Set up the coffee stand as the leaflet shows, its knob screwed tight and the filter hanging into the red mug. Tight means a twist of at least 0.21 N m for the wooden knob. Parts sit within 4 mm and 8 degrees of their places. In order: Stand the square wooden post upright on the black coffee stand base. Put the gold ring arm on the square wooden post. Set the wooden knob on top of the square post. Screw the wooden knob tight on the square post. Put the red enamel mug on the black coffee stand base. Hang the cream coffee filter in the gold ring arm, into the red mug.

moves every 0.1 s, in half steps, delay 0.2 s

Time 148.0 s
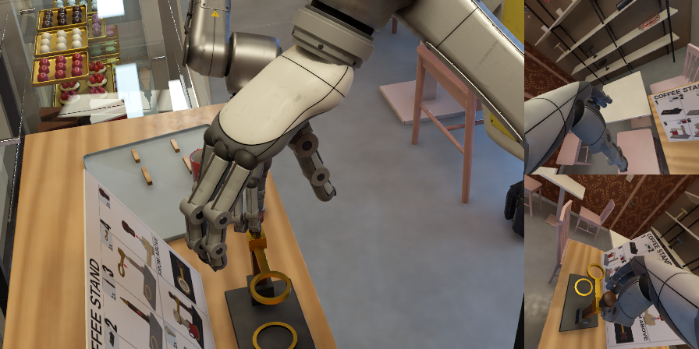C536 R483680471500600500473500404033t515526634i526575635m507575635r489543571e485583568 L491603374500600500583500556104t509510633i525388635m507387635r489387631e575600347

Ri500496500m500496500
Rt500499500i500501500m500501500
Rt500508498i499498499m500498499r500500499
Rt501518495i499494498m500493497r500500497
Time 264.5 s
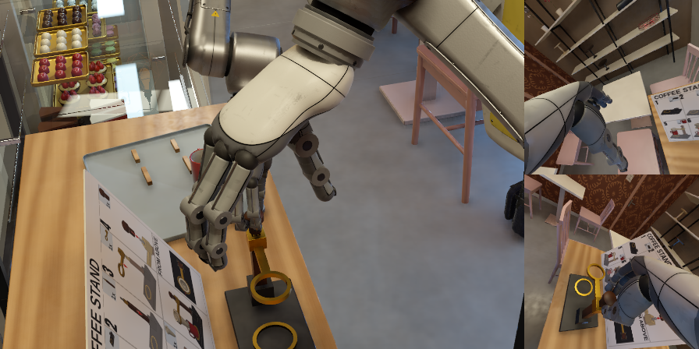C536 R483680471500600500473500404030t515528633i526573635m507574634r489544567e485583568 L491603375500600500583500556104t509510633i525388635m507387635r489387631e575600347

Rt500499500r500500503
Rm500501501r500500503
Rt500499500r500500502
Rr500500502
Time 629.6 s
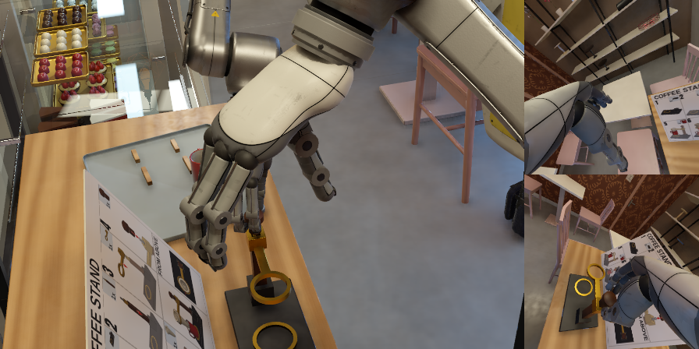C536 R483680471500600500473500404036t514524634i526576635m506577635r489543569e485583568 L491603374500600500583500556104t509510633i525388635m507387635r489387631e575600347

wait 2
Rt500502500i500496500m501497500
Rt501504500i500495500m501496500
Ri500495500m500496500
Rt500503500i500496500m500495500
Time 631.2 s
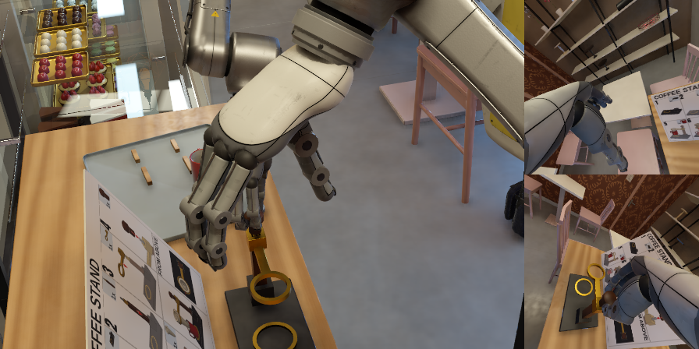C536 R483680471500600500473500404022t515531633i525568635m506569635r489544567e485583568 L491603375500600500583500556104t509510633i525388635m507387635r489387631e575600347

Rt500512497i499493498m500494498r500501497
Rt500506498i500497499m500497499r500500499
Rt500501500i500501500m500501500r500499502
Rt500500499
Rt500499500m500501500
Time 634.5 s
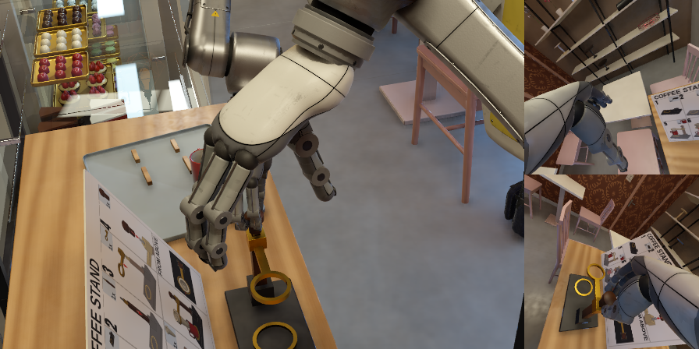C536 R483680471500600500473500404026t515529634i526570635m506571635r489543569e485583568 L491603374500600500583500556104t509510633i525388635m507387635r489387631e575600347

Rt499495500i500505500m500505500r500500501
Rt500497500i500504500r500500502
hold
hold
Ri499501500r500500501
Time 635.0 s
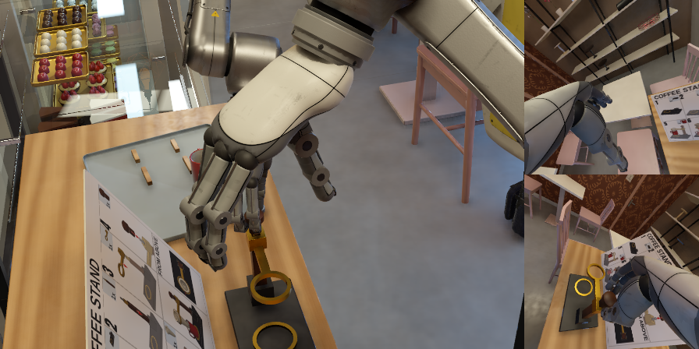C536 R483680471500600500473500404036t514524634i526576635m506576635r489543571e485583568 L491603374500600500583500556104t509510633i525388635m507387635r489387631e575600347

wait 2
Rt501504500i500496500m501497500
Rt501505500m501495500
Ri500495500m500495500
Rt501504500i500495500m500495500
Rt500501500
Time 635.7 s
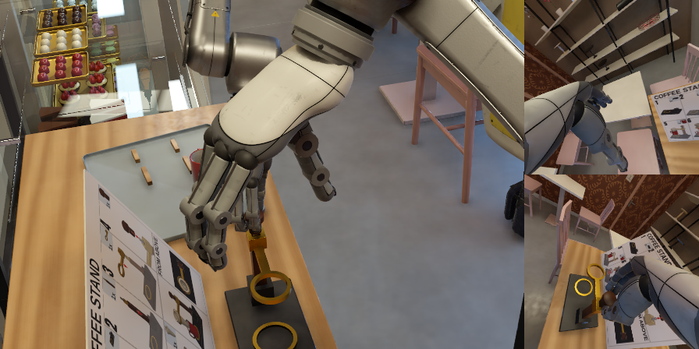C536 R483680471500600500473500404029t515528634i525573635m507572635r489543571e485583568 L491603374500600500583500556104t509510633i525388635m507387635r489387631e575600347

Rt500507498i500497499m500496498r500500499
Rt501515496i499495498m499493497r500500497
Rt502520494i499493497m499492496
Rt501519495r500500497
Rt501519494i499492498m500492497r500500497
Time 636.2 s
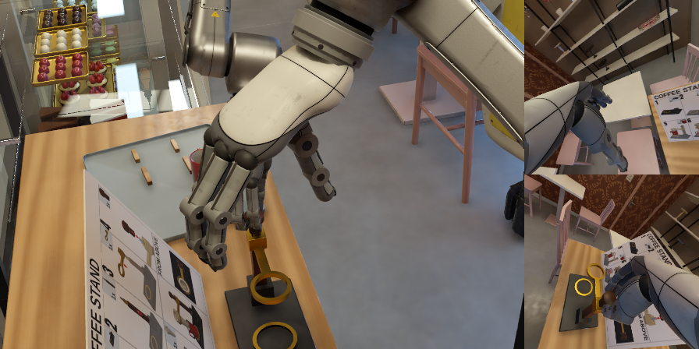C536 R483680471500600500473500404023t515531634i525569635m507569635r489543570e485583568 L491603374500600500583500556104t509510633i525388635m507387635r489387631e575600347

Rt501520494i499491498m500490497r500500497
Rt501520494r500500497
Rt501519494r500501497
Rt500510498i499496499m500495498r500500499
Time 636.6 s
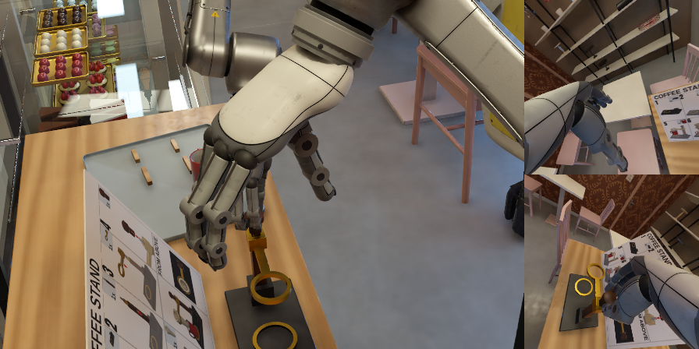C536 R483680471500600500473500404022t515531634i526569635m506569635r489543565e485583568 L491603375500600500583500556104t509510633i525388635m507387635r489387631e575600347

Rt500501500i500501500m500501500r500500502
Rt500499500
Ri500501500m500501500
Ri500501500m500501500
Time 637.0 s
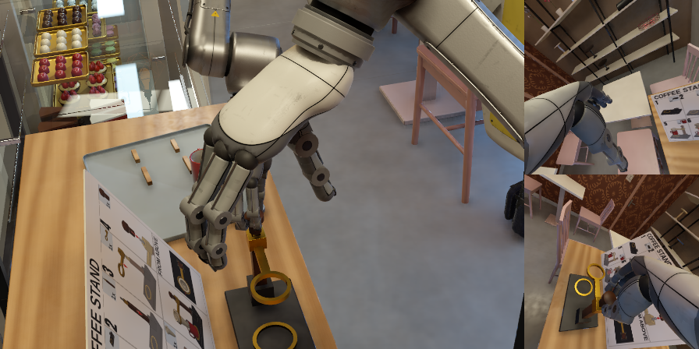C536 R483680471500600500473500404025t515529634i526570635m506570635r489544566e485583568 L491603374500600500583500556104t509510633i525388635m507387635r489387631e575600347

Rt500500499i500502500m500502500
Rt499497500i500504500m500505500
Rt499496500i500504500
Rm500502500
Rt500499500i500502500m500501500r500500502
Rm500501500r500500503
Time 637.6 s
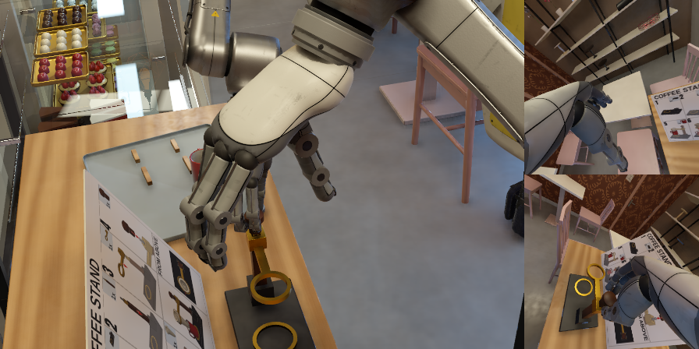C536 R483680471500600500473500404033t515526634i526574635m507575635r489544566e485583568 L491603374500600500583500556104t509510633i525388635m507387635r489387631e575600347

Rt500499500i500501500r500500504
Rt500499500i500501500
Rr500500502
Rt500503500i500497500m500496500
Rt501504500i500496500m500495500
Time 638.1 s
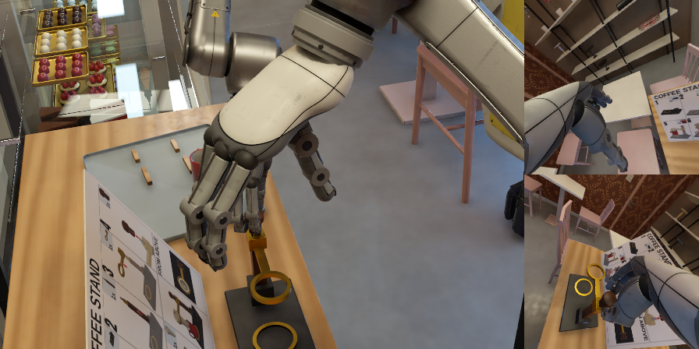C536 R483680471500600500473500404036t514525634i526576635m507576635r489544571e485583568 L491603375500600500583500556104t509510633i525388635m507387635r489387631e575600347

Ri500496500m500495500
Rt500503500i500496500m500496500
Rt500503500i500496500m500497500
hold
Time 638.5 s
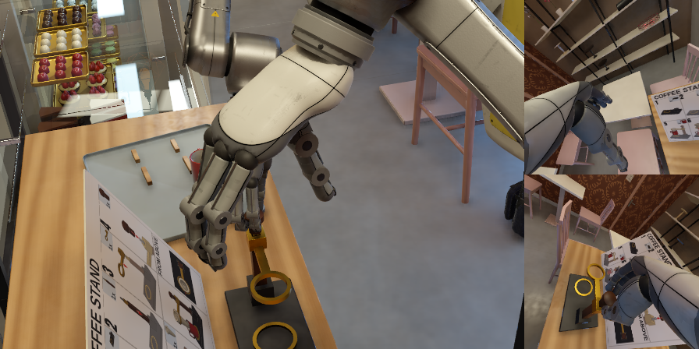C536 R483680471500600500473500404027t515528634i526572635m507571635r489544571e485583568 L491603375500600500583500556104t509510633i525388635m507387635r489387631e575600347

Rt500506498i499498499m500496498r500500499
Rt501512497i499496498m500493497r500500497
Rt501516496i499494498m500492497
Rt501515496m500492497r500500497
Rt501516496i499493499m500491497r500500497
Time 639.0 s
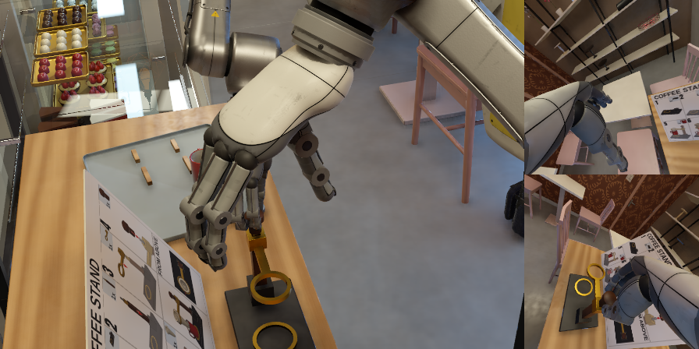C536 R483680471500600500473500404023t515531634i525569634m507569635r489544569e485583568 L491603374500600500583500556104t509510633i525388635m507387635r489387631e575600347

Rt500508498i499496499m500495498r500500499
Rt500499500i500500499m499500500r500500502
Ri500501500m500501500r500500502
Rt500499500i500501500m500501500
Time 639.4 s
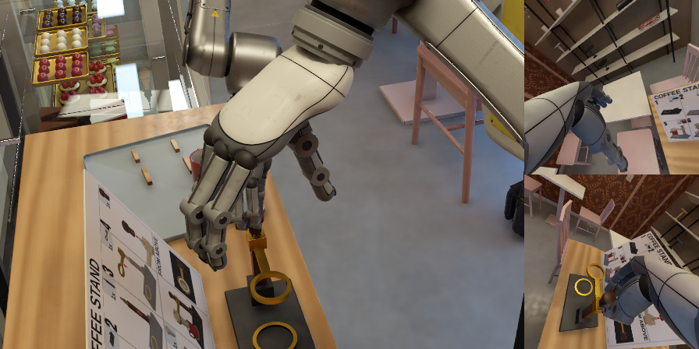C536 R483680471500600500473500404023t515530634i525569635m507569635r489544567e485583568 L491603374500600500583500556104t509510633i525388635m507387635r489387631e575600347

Ri500501500m500501500
Rt500499500i500502500m500501500
Rt500497500i500504500m500504500
Ri500503500
Rm500503500r500500501
Ri500502500m500503500r500500502
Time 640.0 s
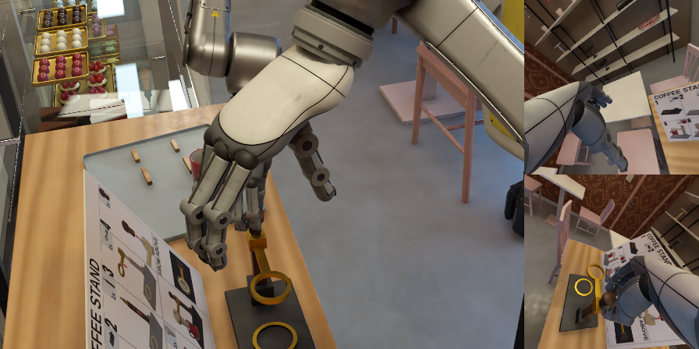C536 R483680471500600500473500404031t515526634i526573635m507574635r489544568e485583568 L491603374500600500583500556104t509510633i525388635m507387635r489387631e575600347

Rt500499500i500502501
Ri500502501r500500502
hold
Ri500501500
Rt500503501i500496500m500496500
Rt501504501i500494500m500495500
Rm500495500
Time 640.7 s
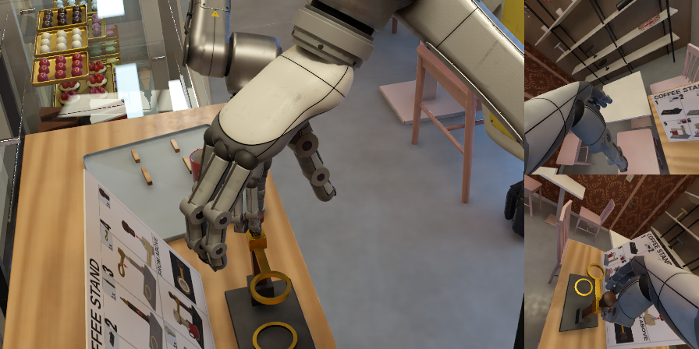C536 R483680471500600500473500404034t514526634i526576636m507576635r489544571e485583568 L491603374500600500583500556104t509510633i525388635m507387635r489387631e575600347

Rt501505500i500496500m500495500
Rt501507498i500497499m500497499r500500499
Rt501515496i499494498m500494498r500500497
Rt502520494i499491497m500492496
Rt501518495r500500497
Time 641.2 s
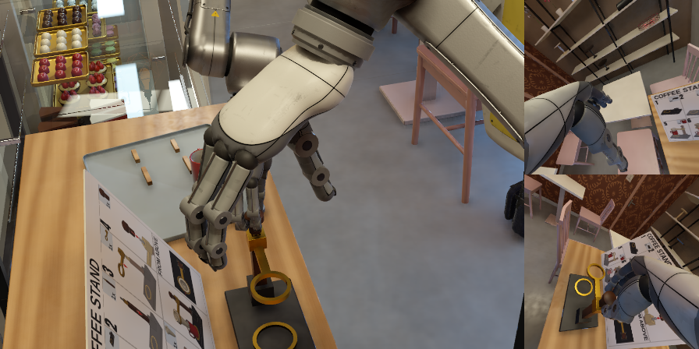C536 R483680471500600500473500404024t515530634i526570635m507570635r489544571e485583568 L491603375500600500583500556104t509510633i525388635m507387635r489387631e575600347

Rt501518495i499491498m500492497r500500497
Rt501517495r500500497
Rt501517495i498492498r500500497
Rt501516496i498493498m499493498r500501497
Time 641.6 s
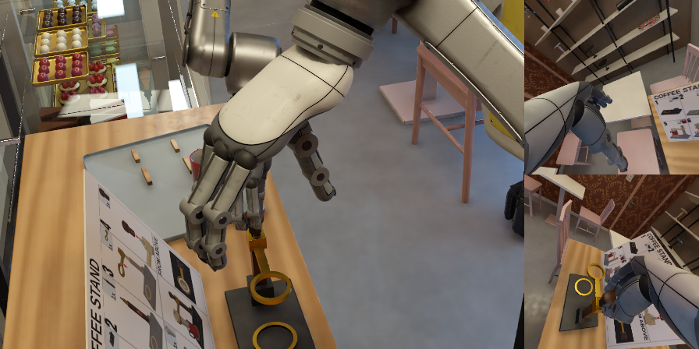C536 R483680471500600500473500404022t515531634i526569635m507570635r489544567e485583568 L491603375500600500583500556104t509510633i525388635m507387635r489387631e575600347

Rt501514496m499494498r500501497
Rt500507498i500497499m500497499r500500499
Rt500501500i501500500m501500500r500499502
Rt500499500m501501500
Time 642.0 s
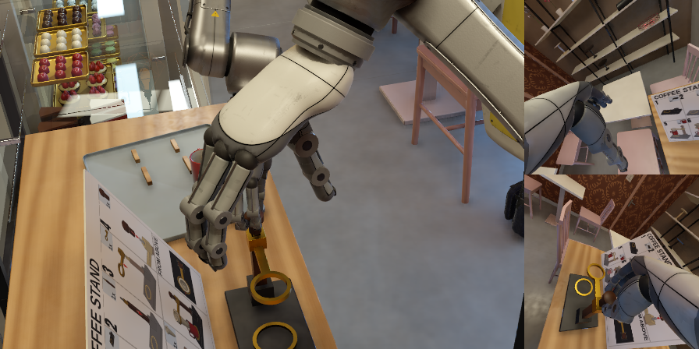C536 R483680471500600500473500404022t515531634i526569635m506570635r489544563e485583568 L491603375500600500583500556104t509510633i525388635m507387635r489387631e575600347

Ri500501500
Ri500501500m500501500
Rt500500499i500502500m500502500
Rt499496500i500505500m500505500
Rt499495500i499506500m500506500r500500503
Rm500504500r500500504
Rt500499500r500500505
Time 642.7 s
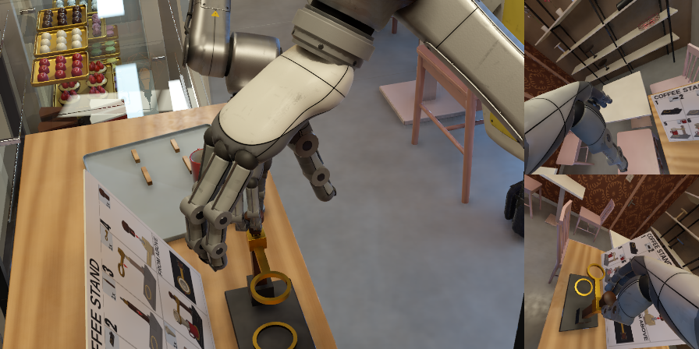C536 R483680471500600500473500404031t515527634i526573635m507574635r489544565e485583568 L491603374500600500583500556104t509510633i525388635m507387635r489387631e575600347

hold
Rr500500502
hold
hold
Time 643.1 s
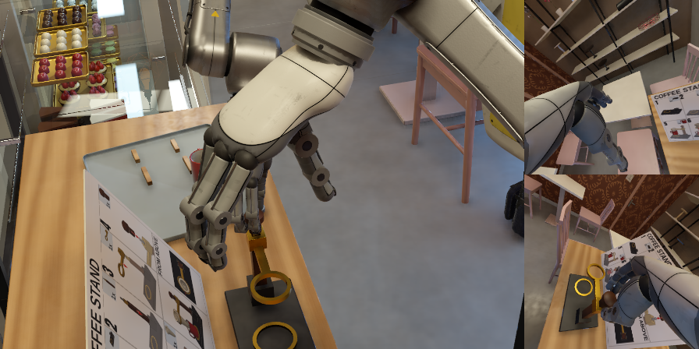C536 R483680471500600500473500404036t514525634i525576635m507577635r489543571e485583568 L491603374500600500583500556104t509510633i525388635m507387635r489387631e575600347

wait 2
Rt501504500i500496500m500496500
Rt501505500i500495500m500495500
Rt501505500i500495500m500495500
Rt501504500i500495500m500495500
Rt500502500i500499500m500499500
Rt501509498i500496499m499496499r500500499
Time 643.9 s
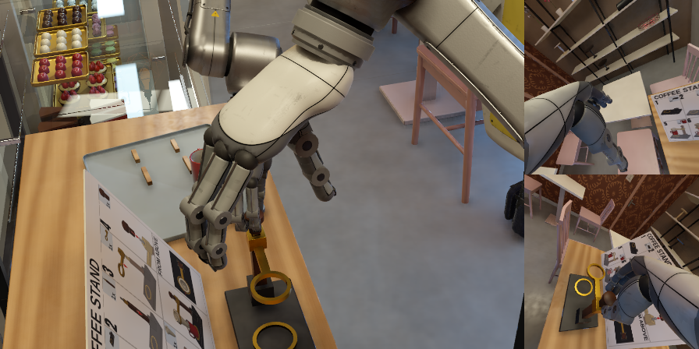C536 R483680471500600500473500404027t515529634i525571635m507572635r489543571e485583568 L491603375500600500583500556104t509510633i525388635m507387635r489387631e575600347

Rt502518494i499493497m499493496r500500497
Rt502521493i499491497m499491496
Rt501519494r500500497
Rt502521493i498489497m500490496r500500497
Rt502522493r500500497
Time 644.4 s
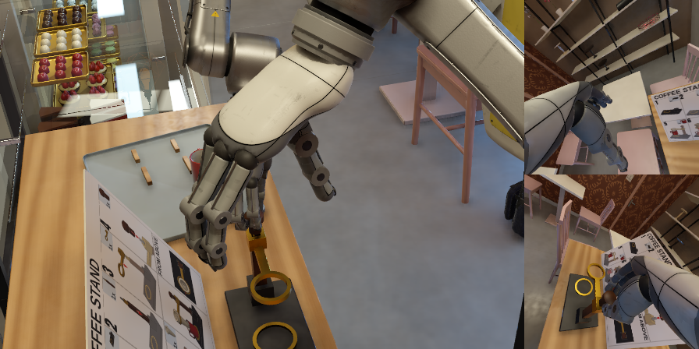C536 R483680471500600500473500404022t516532634i526569635m506570634r489543568e485583568 L491603375500600500583500556104t509510633i525388635m507387635r489387631e575600347

Rt501522493r500500497
Rt501522493m500490497r500501497
Rt501511497i499495498m500495498r500500499
Rt500501500i501500500m499500500r500500502
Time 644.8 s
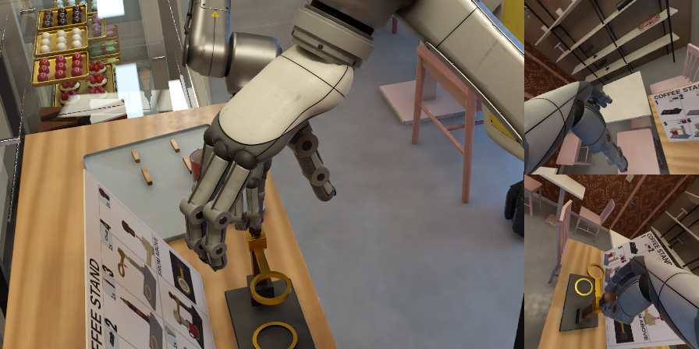C536 R483680471500600500473500404022t515532634i525569635m507569634r489544564e485583568 L491603375500600500583500556104t509510633i525388635m507387635r489387631e575600347

Rt500499500i500501500m500501500
Ri500501500
Ri499501500m500501500
Rt500500499i500501500m500502500
Rt500497499i500504500m500505499
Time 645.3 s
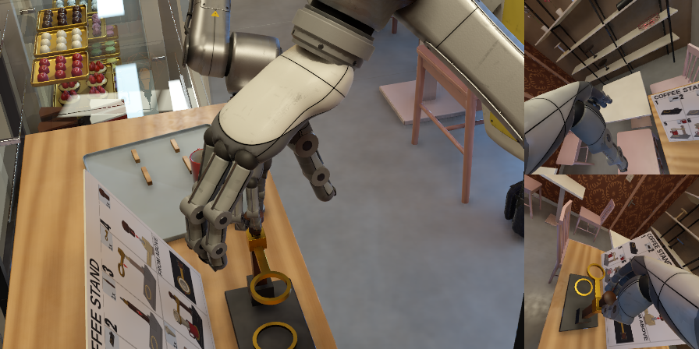C536 R483680471500600500473500404026t515529634i525571635m506572635r489544566e485583568 L491603374500600500583500556104t509510633i525388635m507387635r489387631e575600347

Rt499496500m500504500
Rm500502500
Ri500502500r500500502
Rm500501500r500500504
Ri500502500
Rr500500503
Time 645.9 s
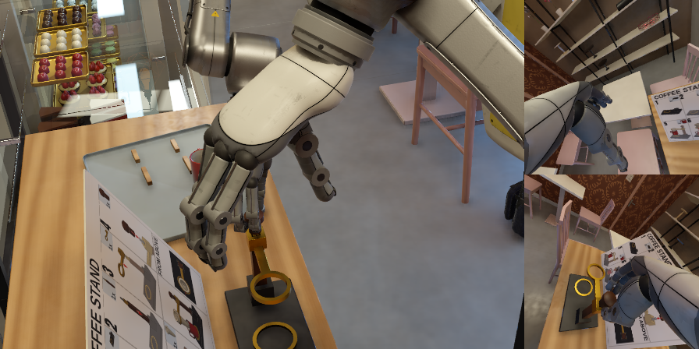C536 R483680471500600500473500404034t514525634i526575635m506575635r489544566e485583568 L491603374500600500583500556104t509510633i525388635m507387635r489387631e575600347

hold
Rt501503500i500497500m500498500
Rt501505500m500496500r500500501
Ri500496500
Rt501504500i500496500m500496500
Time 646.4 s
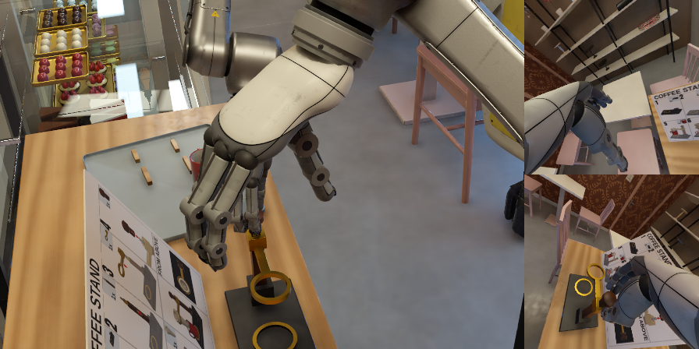C536 R483680471500600500473500404035t514525634i526576635m506576635r489544571e485583568 L491603374500600500583500556104t509510633i525388635m507387635r489387631e575600347

Rt500499500m500496500
Ri500496500
Rt500506499i500499500m500499500r500500499
Rt501514497i499496499m500496498r500500497
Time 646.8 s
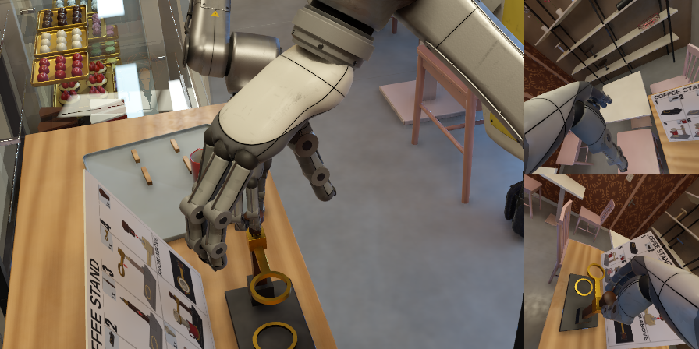C536 R483680471500600500473500404026t515529634i526571635m506571635r489544571e485583568 L491603375500600500583500556104t509510633i525388635m507387635r489387631e575600347

Rt501515497
Rt501515496i499494498m500494497r500500497
Rt501514496r500500497
Rt501516496i499491498m500492498r500500497
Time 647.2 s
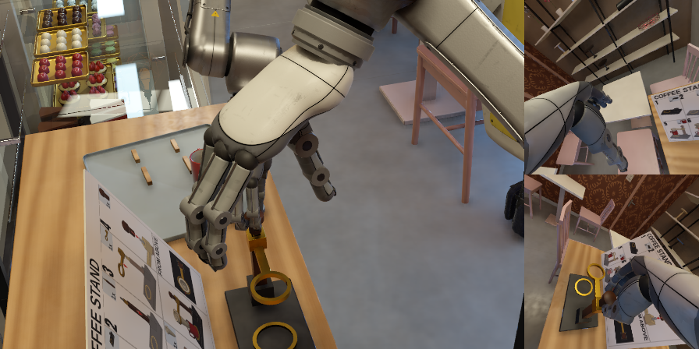C536 R483680471500600500473500404023t515531634i525570635m506570634r489544568e485583568 L491603375500600500583500556104t509510633i525388635m507387635r489387631e575600347

Rt501517496r500500497
Rt501517495m500491497r500501497
Rt501517495m500492497r500501497
Rt500509498i499496499m500496499r500500499
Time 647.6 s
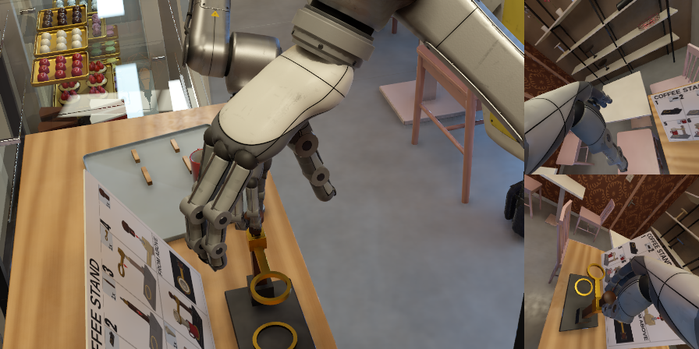C536 R483680471500600500473500404022t515531634i525569635m507569635r489544564e485583568 L491603374500600500583500556104t509510633i525388635m507387635r489387631e575600347

Rt500499500i500500499m499500500r500499502
Ri500501500m500501500
hold
Rt500500499i500501500m500501500
Rt500499500i500501500m500502500
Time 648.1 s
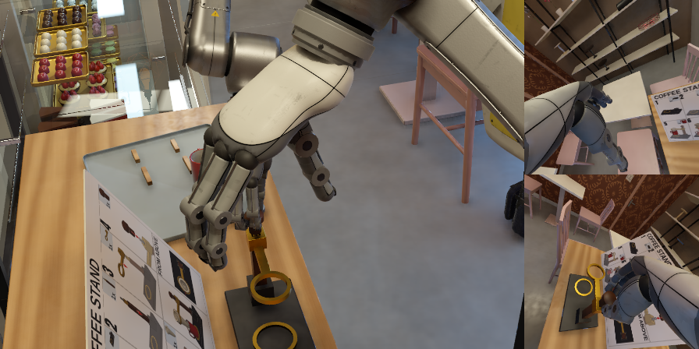C536 R483680471500600500473500404025t515529634i526570635m506570635r489544565e485583568 L491603374500600500583500556104t509510633i525388635m507387635r489387631e575600347

Rt499496500i500505500m500506500
Rt499495500i500505500r500500503
Rt499497500r500500504
Ri500502500r500500505
hold
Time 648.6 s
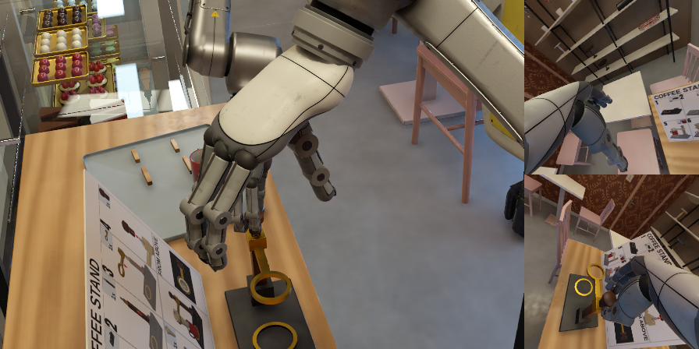C536 R483680471500600500473500404035t514525634i526575635m506577635r489543568e485583568 L491603374500600500583500556104t509510633i525388635m507387635r489387631e575600347

hold
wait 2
Rt501504500i500497500m500497500
Rt501505500i500496500m500496500
Rt501505500m500496500
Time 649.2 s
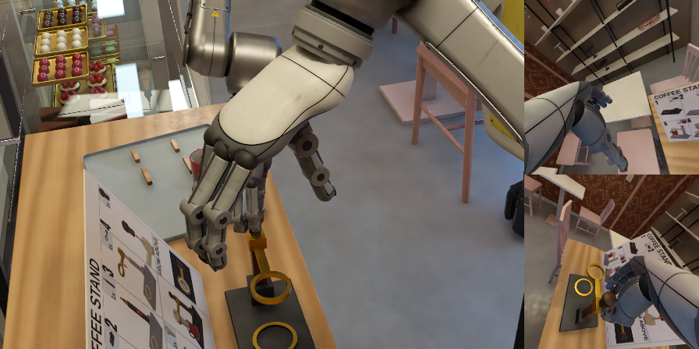C536 R483680471500600500473500404035t514525634i526576635m506576635r489544571e485583568 L491603374500600500583500556104t509510633i525388635m507387635r489387631e575600347

Rt501504500i500496500m500496500
Rt500499500i500496500m500496500
Rt500505499i500499500m500499500
Rt501514496i499496499m500496498r500500497
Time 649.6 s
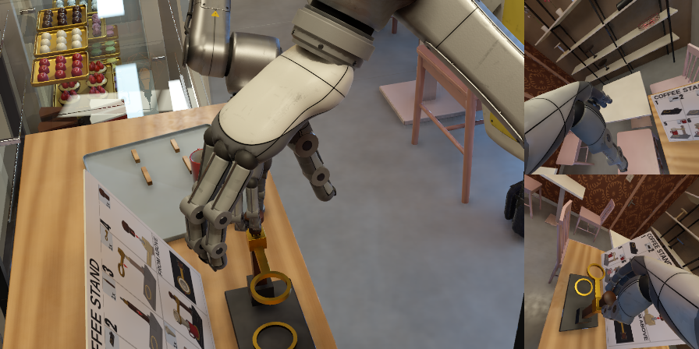C536 R483680471500600500473500404026t515529634i526571635m506572635r489544571e485583568 L491603375500600500583500556104t509510633i525388635m507387635r489387631e575600347

Rt502523493i499492497m500492496
Rt502522493i499491497m500491496r500500497
Rt502522493i499489497m500490496r500500497
Rt502522493r500500497
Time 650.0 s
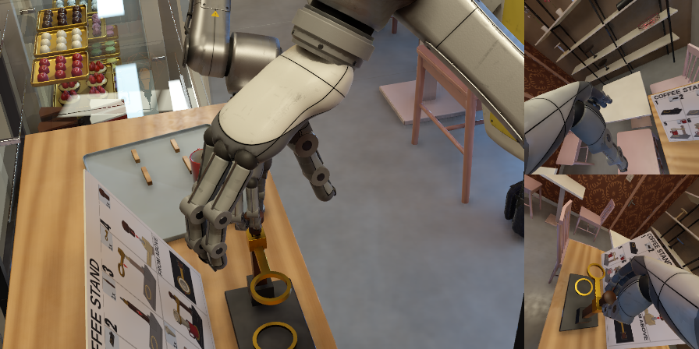C536 R483680471500600500473500404022t516532634i526570635m507570634r489544568e485583568 L491603375500600500583500556104t509510633i525388635m507387635r489387631e575600347

Rt502522493r500500497
Rt502522493i498490497r500501497
Rt501511497i499495499m500495499r500500499
Rt500500499i501500500m500499500r500500502
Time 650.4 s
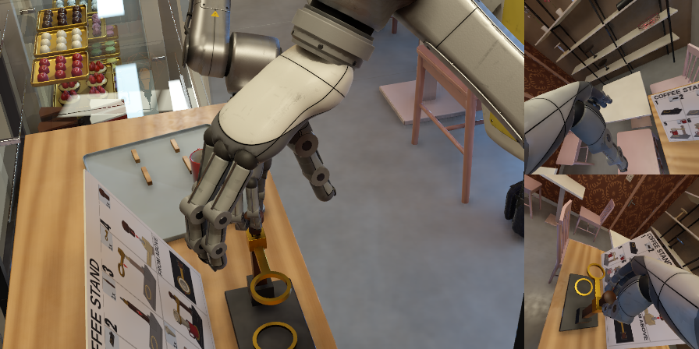C536 R483680471500600500473500404022t516532634i526569635m507570634r489544564e485583568 L491603375500600500583500556104t509510633i525388635m507387635r489387631e575600347

Rt500499500i500501500m500501500
hold
Rt500501500i500501500m500501500
Rt500500499i500502500m500502500
Rt500497500i500504500m500505500
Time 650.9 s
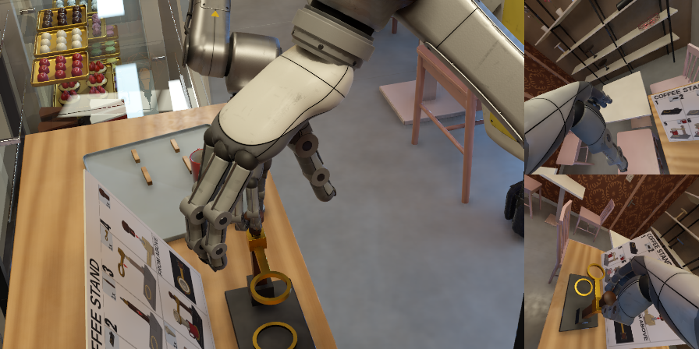C536 R483680471500600500473500404026t515529634i526571635m507572635r489544566e485583568 L491603374500600500583500556104t509510633i525388635m507387635r489387631e576600347

Ri500504500
Rm500502500
Rt500498500i500502500r500500502
Rm500500501r500500504
Ri499501500
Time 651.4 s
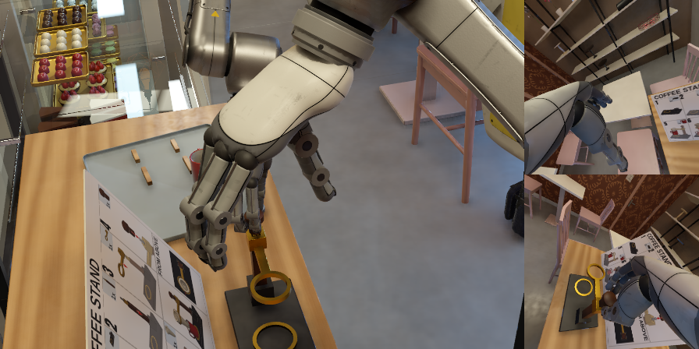C536 R483680471500600500473500404033t515526634i526575635m507575635r489544567e485583568 L491603374500600500583500556104t509510633i525388635m507387635r489387631e575600347

Rm500501500r500500503
Rm500501500
Rt500502501i500497501m500496500
Rt501504500i500496500
Rt501504500i500495500m500495500
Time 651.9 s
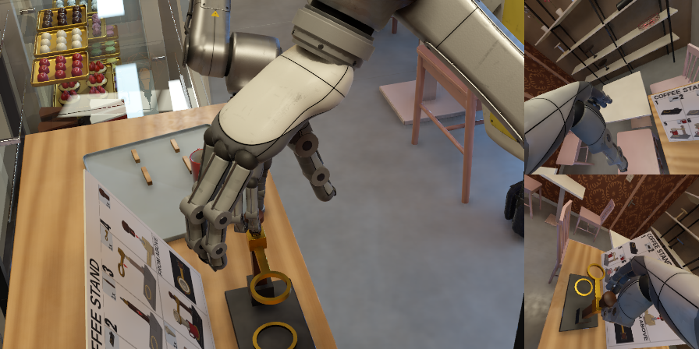C536 R483680471500600500473500404034t514526634i525575635m507576635r489544571e485583568 L491603375500600500583500556104t509510633i525388635m507387635r489387631e575600347

Rt501505500i500495500m500496500
Rm500497500
Rt500502499i500499499m500498499
Rt501511497i499495498m500494497r500500498
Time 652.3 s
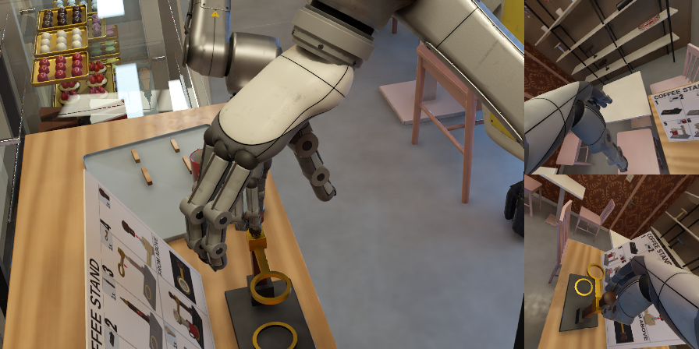C536 R483680471500600500473500404025t515529634i526570635m507570635r489544571e485583568 L491603375500600500583500556104t509510633i525388635m507387635r489387631e575600347

Rt502519494i499492497m500491496r500500497
Rt502521493i499491497m499490496r500500497
Rt502521493i499491497m499490496r500500497
Rt502522493i498490497m499489496r500500497
Rt502521493r500500497
Rt501521493r500501497
